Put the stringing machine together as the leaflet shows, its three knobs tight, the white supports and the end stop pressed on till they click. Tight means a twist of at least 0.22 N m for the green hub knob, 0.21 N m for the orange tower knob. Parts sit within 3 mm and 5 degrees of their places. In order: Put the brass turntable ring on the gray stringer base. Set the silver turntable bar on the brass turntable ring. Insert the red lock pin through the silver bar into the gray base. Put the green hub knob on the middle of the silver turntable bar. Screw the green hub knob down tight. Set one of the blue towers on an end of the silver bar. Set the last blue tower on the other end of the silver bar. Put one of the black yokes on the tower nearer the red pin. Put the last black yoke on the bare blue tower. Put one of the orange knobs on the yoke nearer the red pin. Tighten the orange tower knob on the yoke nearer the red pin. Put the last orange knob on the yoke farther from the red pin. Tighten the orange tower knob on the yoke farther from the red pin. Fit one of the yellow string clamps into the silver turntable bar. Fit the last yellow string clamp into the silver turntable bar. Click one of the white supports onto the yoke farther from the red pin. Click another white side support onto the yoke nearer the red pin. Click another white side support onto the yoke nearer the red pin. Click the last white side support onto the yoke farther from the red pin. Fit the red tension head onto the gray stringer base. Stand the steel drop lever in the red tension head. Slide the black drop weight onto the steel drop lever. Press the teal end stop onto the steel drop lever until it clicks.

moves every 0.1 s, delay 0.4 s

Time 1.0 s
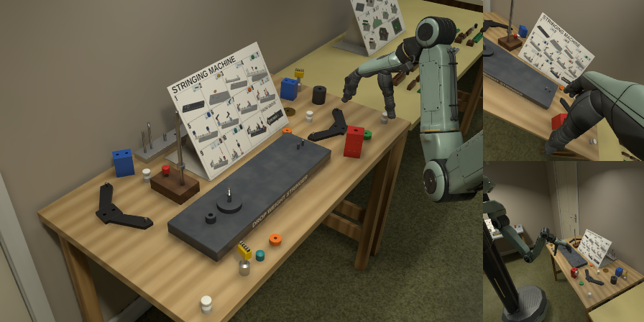C536 R586667536499600500426500568115t519487648i527625649m505626650r484626645e620676465

hold
B501500497
B505500489
B511500478
R500501501 B516500467
R500501502 B520499458
B523499450
B526499445
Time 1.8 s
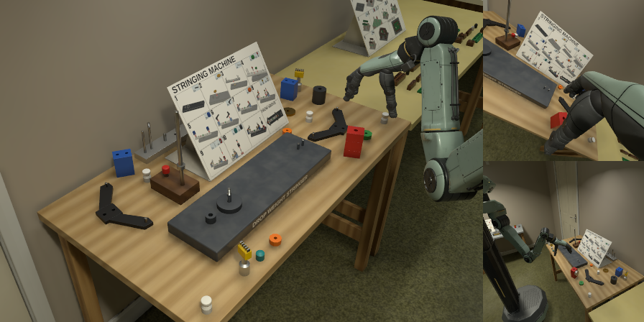C536 R589667538499600500428499569115t519487648i527625649m505626650r484626645e620676466

R501500500 B528498441
B529498438
B529498439
B529498442
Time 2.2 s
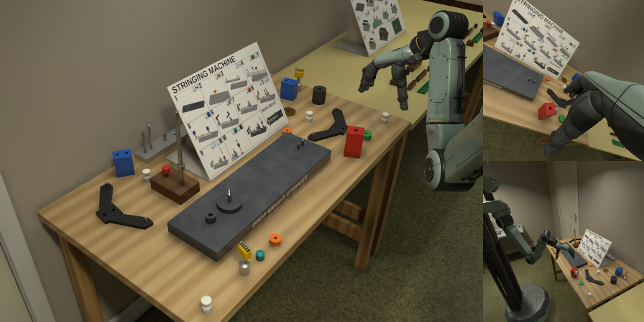C536 R601667551499600500438500578115t519487648i527625649m505626650r484626645e623676474

B527499445
B524499451
B520499457
B516499466
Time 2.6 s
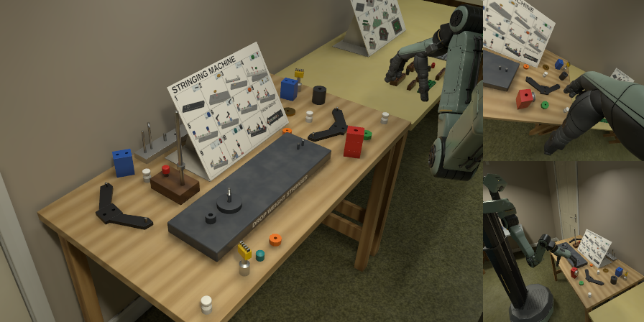C536 R623667565499600500454500589115t519487648i527625649m505626650r484626645e629676486

B511499477
R499500499 B505500488
R498499499 B502500499
R498499499 B505500510
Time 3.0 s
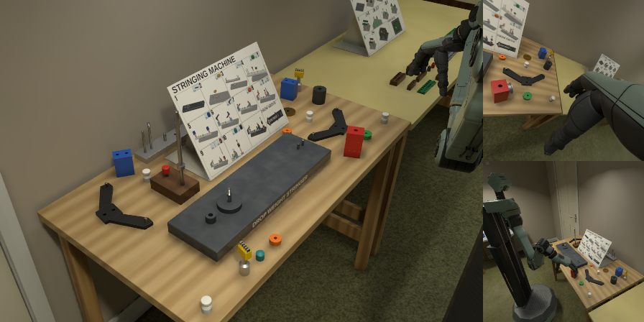C536 R640667574499600500467500594115t519487648i527625649m505626650r484626645e635676494

B510500522
B514500533
R498501502 B519500542
B523501550
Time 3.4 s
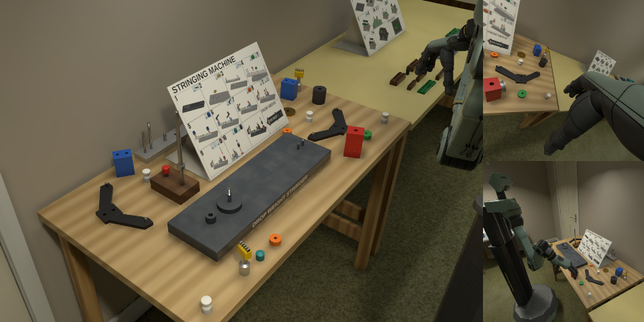C536 R643667575499600500469500595115t519487648i527625649m505626650r484626645e637676497

B525501557
B527501560
R499500500 B528501562
B529502564
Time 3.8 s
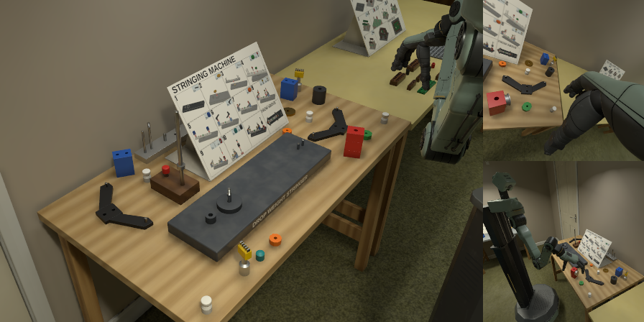C536 R624667583499600500460500591115t519487648i527625649m505626650r484626645e628676503

R499500500 B528502562
B526501557
B523501550
B520501544
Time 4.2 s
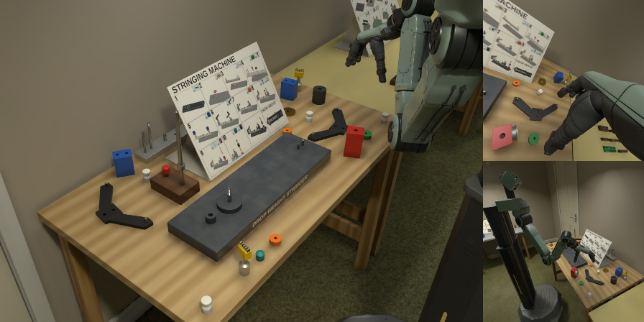C536 R587667593499600500441500581115t519487648i527625649m505626650r484626645e605676516

B516501535
B511500523
R502499500 B506500512
R503499500
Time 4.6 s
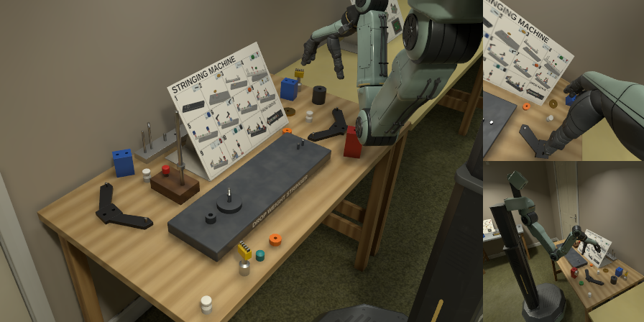C536 R557667595500600500429500571115t519487648i527625649m505626650r484626645e587676522

hold
hold
hold
hold
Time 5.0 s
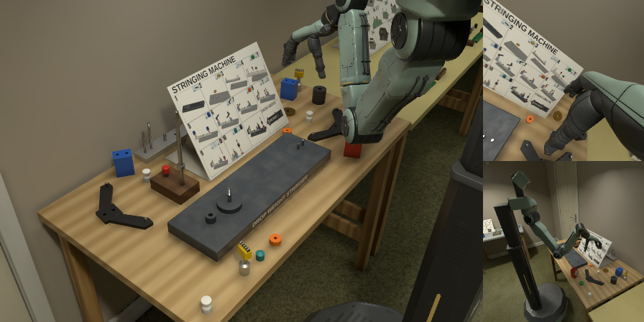C536 R548667595500600500426500567115t519487648i527625649m505626650r484626645e582676523

Rm500499500 B500500500
Ri498500500m500482500r500490501
Ri495500500m500452485r500456495
Ri493500499m502437458r502428464
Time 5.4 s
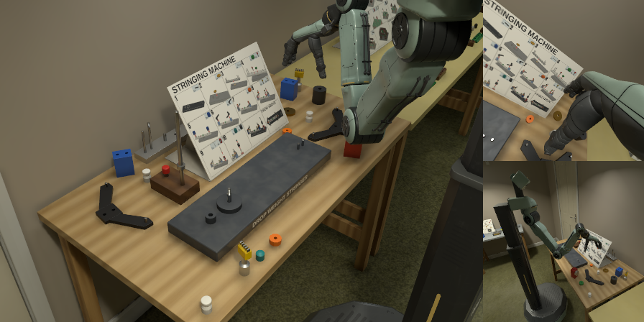C536 R548667595499600500426500568115t519487648i527625649m505626650r484626645e582676523

Rm503452445r503441441
Rm502479460r503473449
Rr501495475
Rm500499495r500499492
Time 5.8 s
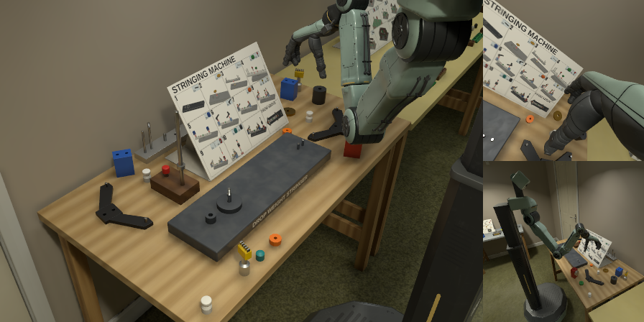C536 R549667595499600500426500568099t519487648i524625649m505586641r484592643e582676523

Rr500501495
R500501501t500502501i500491502r500501496
R500503503t500506501i500487502
R500506506t500509501i500486501
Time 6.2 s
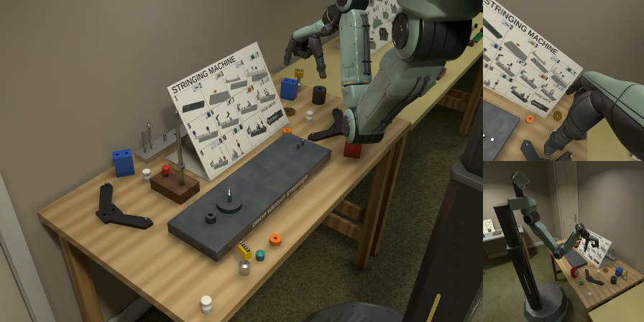C536 R549667594499600500426500568082t520487648i520625648m507552591r487548584e582676523

R499511510500501500500t500511501i500489500
R498516515i500490500
R498521520500502500500t500506499i500490495
R498524524t500505498i500495497
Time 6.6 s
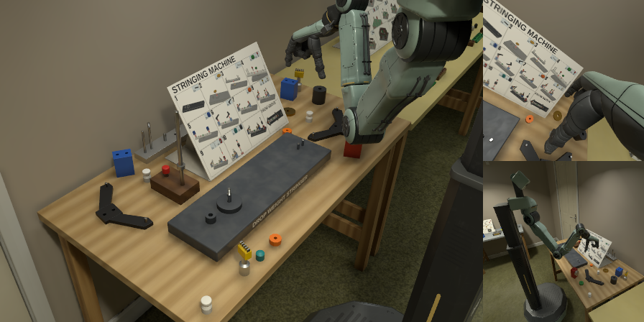C536 R549668596499600500426500567071t520492648i520612650m508552590r487548580e582676523

R497526526501502500500t500507499i500496493
R497527527501502500500t500508499
R498527527501502500500t500507497
R499527527501503500500t500506495
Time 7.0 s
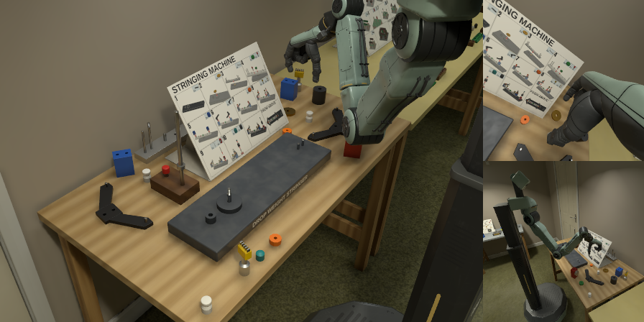C536 R548676603500600499428500569054t520502649i520599647m508552590r487548580e582676523

R499526526t500505496i500499500
R499523524502502500500t500505502i500494499m500500498r500500499
R500519520t500500499i499500500m500500499r500500501
R500514515t499500496r500500501
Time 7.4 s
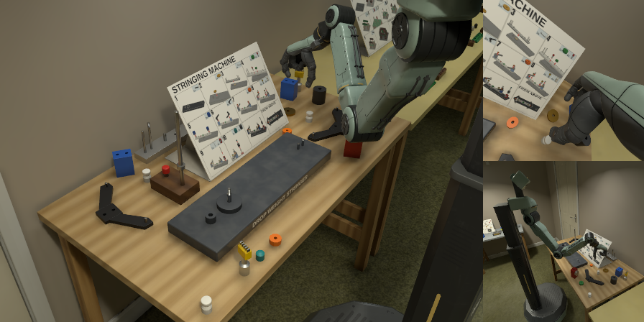C536 R547689616500600498430501571042t520513646i520596642m508552590r487548580e582675525

R500508510501501500500m500500501
R500504505i500501500
R500502502r500500499
hold
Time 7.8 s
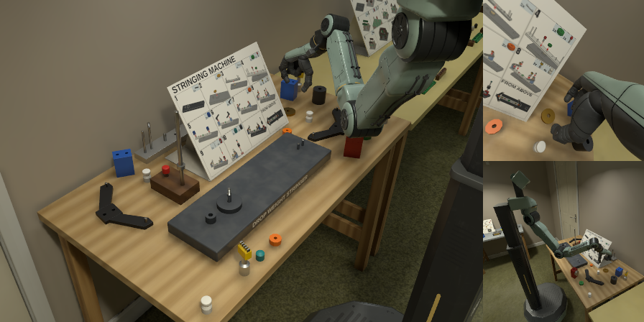C536 R546698625500600499431501572039t520516643i519595642m508552589r487548580e581673528

hold
R499501500
R499503500
R498506500
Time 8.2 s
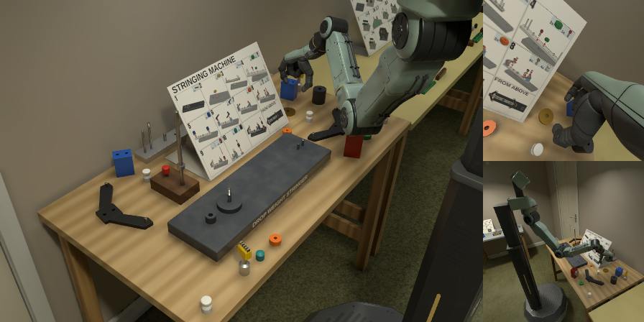C536 R546699627500600500432500573039t519516641i519596642m508552590r487548580e581672529

R497509501
R496513503
R496516503
R495518503501501501500
R495519502
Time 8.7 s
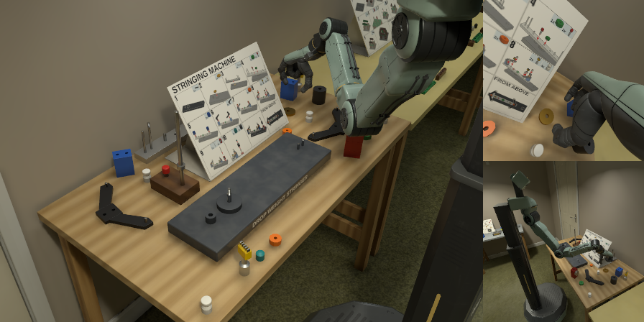C536 R546701627500600500432500573039t519516641i519596642m508552590r487548579e581673528

R496519502
R497519502
R498519501
R499518500
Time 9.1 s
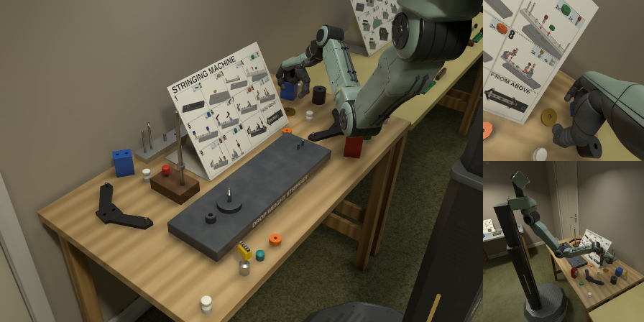C536 R544708628499600500432500573039t519516641i519596642m508552590r487548579e581673527

R500515500
R501511500
R501507500
R500505500
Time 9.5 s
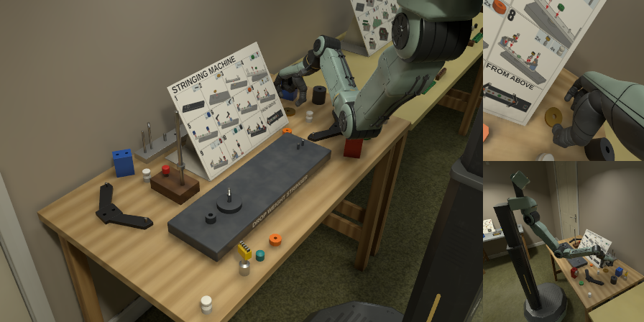C536 R543716629499600500432499574039t519516641i519596642m508552590r487548579e580674526

hold
hold
hold
hold
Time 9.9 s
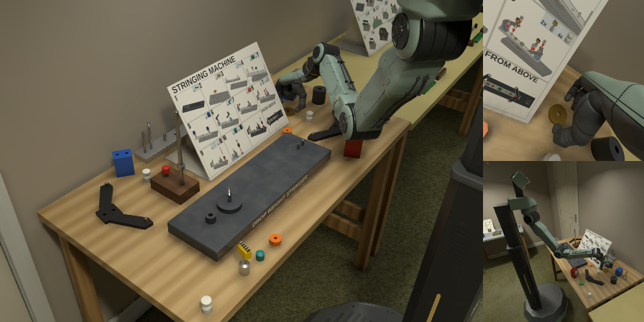C536 R543722629499600500432499574039t519516641i519596642m508552590r487548579e580674526

R500500500
R500501500
R500502500
R500503500
R500503500
R500503500
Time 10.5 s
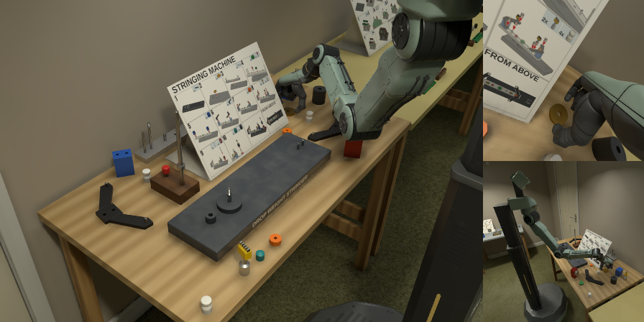C536 R543722629499600500432499574039t519516641i519596642m508552590r487548579e580674525

R500503500
R500503500
R500503500
R500503500
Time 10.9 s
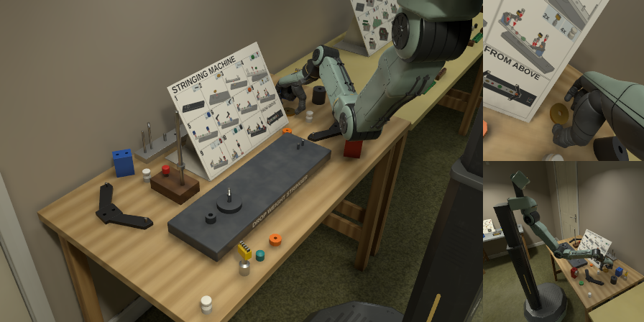C536 R543724629499600500432499574039t519516641i519596642m508552590r487548579e580674525

R500503500
R500503500
R500503500
R500503500499499499500
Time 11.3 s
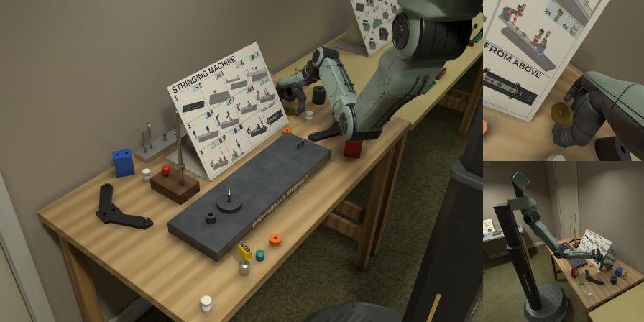C536 R543725629499600500432499574039t519516641i519596642m508552590r487548579e580674525

R500503500
R500503500500500500500
R500500500500500500500
Rt500500499
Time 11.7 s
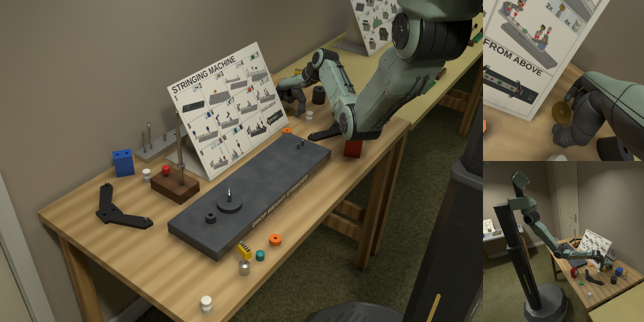C536 R543726629499600500432499574039t519516641i519596642m508552590r487548579e580674525

hold
hold
Ri500501500
Rt500500501
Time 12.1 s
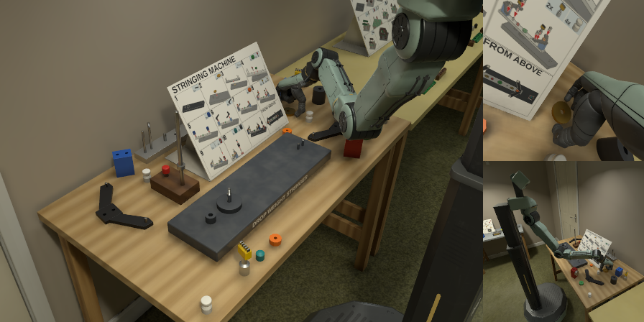C536 R543726629500600500432500573039t519516641i519596642m508552590r487548579e580674526

Rt501502497i501499497
R500500499t502505492i502495492
Rt502505492i502495492
Rt501504493i501496493
Rt501504496i501496496
Rt501504497i501496498
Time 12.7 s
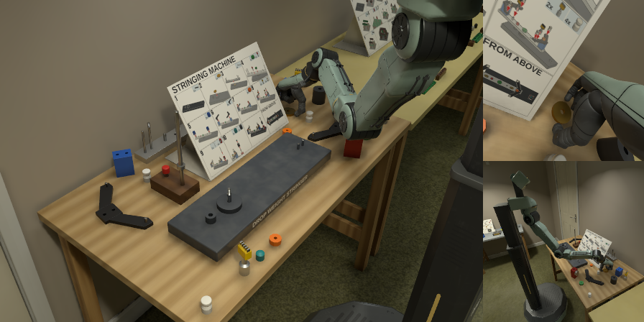C536 R543726629500600500432500573037t520517638i520595639m508552590r487548579e580674526

Ri500496500
Rt500502500i500495500
R500500500t500502500i500495500
Rt500505500i501495500
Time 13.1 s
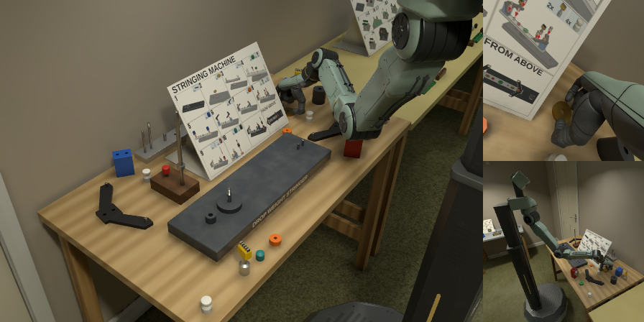C536 R543726629500600500432500573026t522524629i522588630m508552590r487548579e580674526

Ri501495500
Rt500504500i501495500
Rt500503500i500495500
Rt500503500i500495500
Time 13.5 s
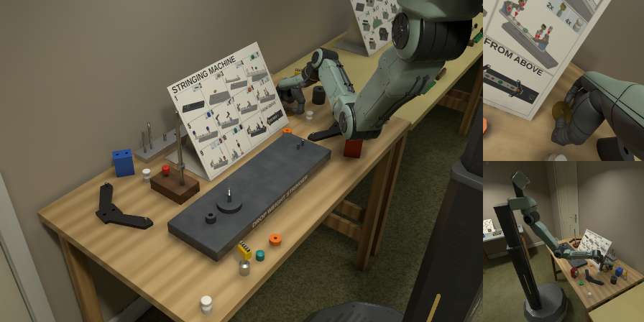C536 R543726629500600500432500573021t522527629i523582631m508552590r487548579e580674526

Rt500503500i500495500
Rt500504500i501495500
Rt500504500i501495500
Rt500504500i501495500
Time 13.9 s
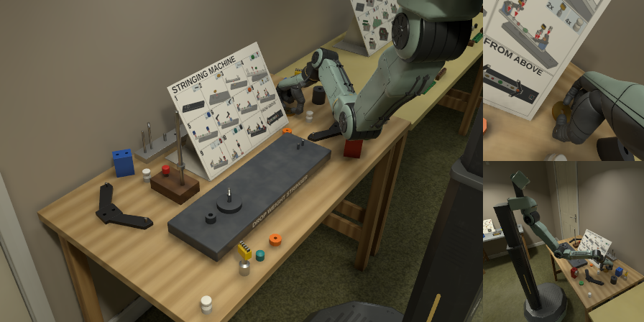C536 R543726629500600500432500573012t522533629i524576631m508552590r487548579e580674526

Rt500504500i501495500
Rt500503500i500495500
Rt500504500i500495500
Rt500504500
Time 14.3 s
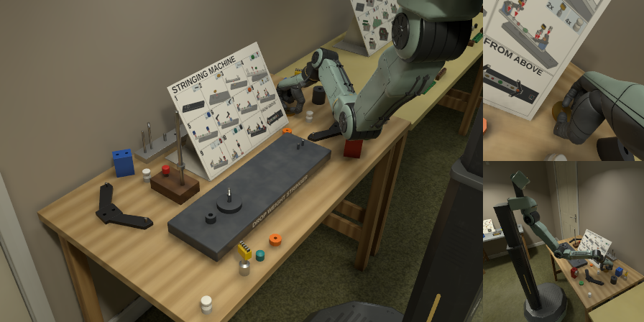C536 R543726629500600500432500573005t522537629i525570631m508552590r487548579e580674526

Rt499505500
R500501500t500505500
Rt500505500
R500501500t500505500
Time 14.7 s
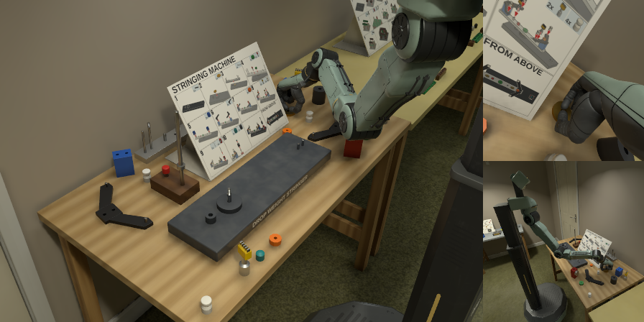C536 R543726629500600500432500573000t523541629i525564631m508552590r487548579e580674526

R500501500t500501499i500498499
R500501500t501503498i501496498m500500498r500500498
R500501500t501504497i501494497m500500496r500500496
hold
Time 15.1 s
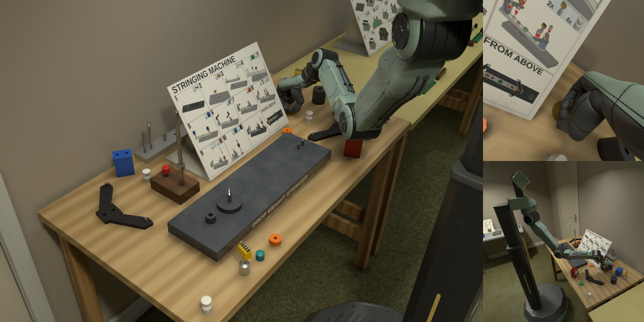C536 R543727629500600500432500573000t522547629i525563631m508552590r487548579e580674526

Rm500500496r500500496
Ri501496498m500500496r500500497
Rm500500496r500500497
Rr500501497
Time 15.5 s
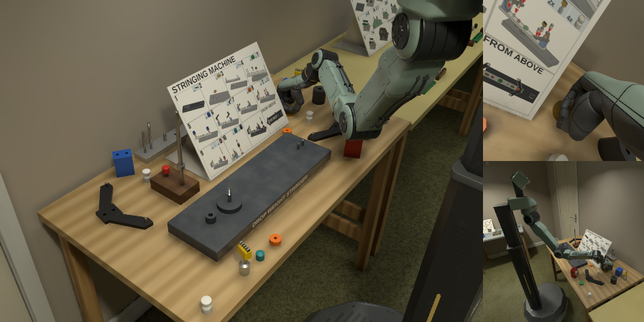C536 R543727629500600499432500573000t522548629i525562631m508552587r487548576e580674526

R500498500t500499499i499502499m500500501r500501500
R500496500t500491501i498512500m500500503r500500505
R500493500t500485502i498518500m500501505r500499507
R500489500t500486502i498515500m500502504r500499506
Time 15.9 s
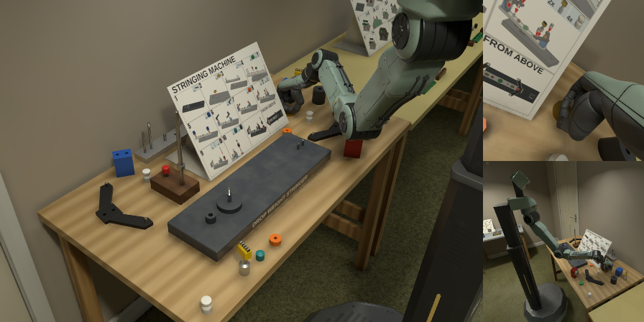C536 R543727629500600500432500573000t522548628i526562631m508552582r487549572e580674526

R500484500500501501500m500500503
R500481500t500498499m500499503
R500480500500500500500
R500480500t500500499
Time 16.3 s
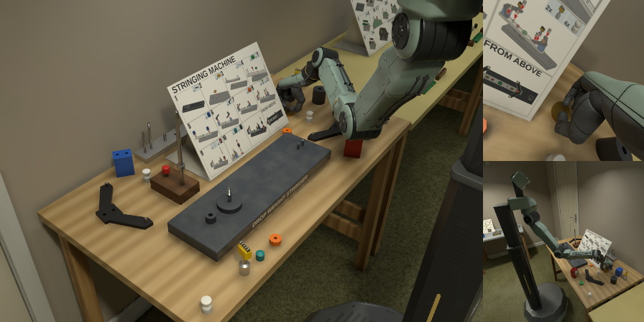C536 R543725629500600500432500573009t522536630i524577630m508553586r487548578e580674526

R500484500
R500488500
R500491500
R500494500
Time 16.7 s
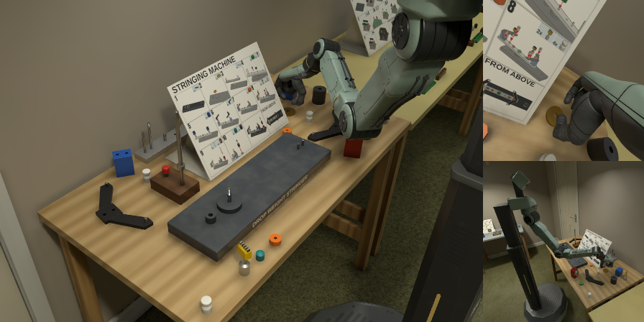C536 R543716629499600500432499574015t522532629i523581630m508552589r487548580e580674526

hold
hold
hold
Rt500499501i500502503m500500501
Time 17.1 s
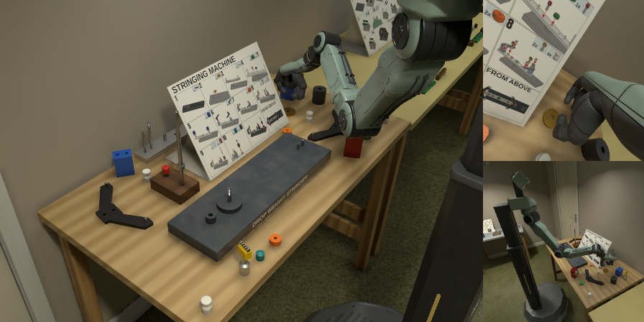C536 R543711629499600500432500574016t522532629i523581630m508552589r487548580e580673527

Rt501492510i500510513m499501514
Rt501480518i501527519m498511537
Rt501468518i505536514m499545554
Rt498467508i507526505m501562543
Rt497479500i506510500m502551518
Rt497489498i503505499m502530502
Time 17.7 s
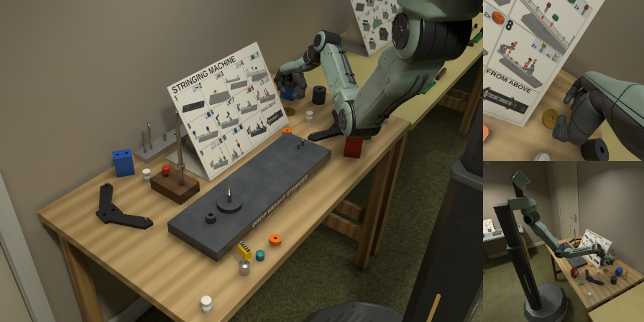C536 R543711629499600500432500574020t522529632i523585636m508552594r487548580e580673528

Rm501514499
Ri501503499
Rt499506501i501498500m500496500
R500501499t500510501i501495500m500491500
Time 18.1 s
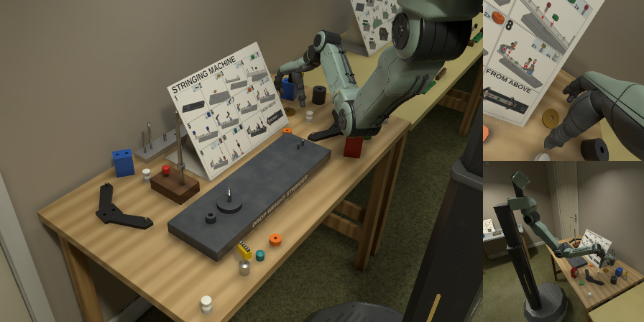C536 R543711629499600500432500574106t521492649i529622650m507611651r487548580e580673528

R500502499t500512501i500493500m500489500
R500504500t500511500i500495498m500489500
R500506501t500511500m500489500
R500508501t500511500i500495499m500489500
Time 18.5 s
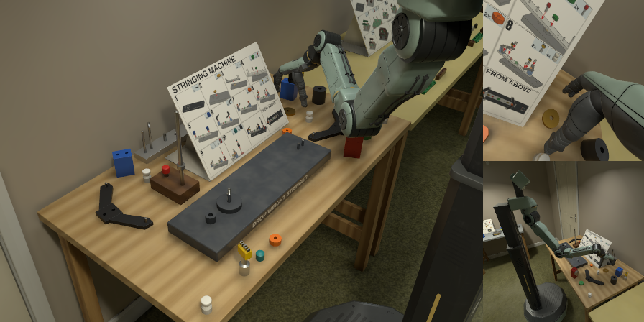C536 R543711629499600500432500574114t520489648i531621650m508623650r487548580e580673528

R500509500t500506500i500493500m500490500
R500510500t500504500i500491500m500495500
R500511500t500503500i500490500m500496500
R500511500t500504500i500495500m500498500
